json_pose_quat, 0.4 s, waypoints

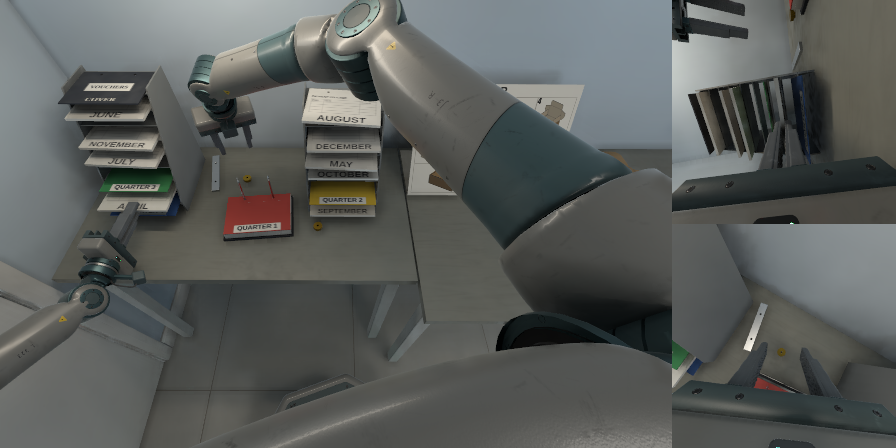R 817 34 142, 37 2 -93, 6 -100 1, 61. L 738 322 79, 95 -31 -8, -7 2 -100, 6. Base. Camera 124 -20 714, 53 -18 -83, -31 -95 0
{"right": {"position": [0.817, 0.034, 0.142], "rotation": [0.003, -0.981, -0.032, -0.191], "gripper": 0.061}, "left": {"position": [0.738, 0.322, 0.079], "rotation": [0.400, -0.432, 0.593, -0.550], "gripper": 0.006}, "base": [0.000, 0.000, 0.000]}

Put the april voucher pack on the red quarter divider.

{"right": {"position": [0.817, 0.035, 0.142], "rotation": [0.004, -0.981, -0.032, -0.191]}, "left": {"position": [0.651, 0.346, 0.085], "rotation": [0.397, -0.433, 0.596, -0.547], "gripper": 0.000}}
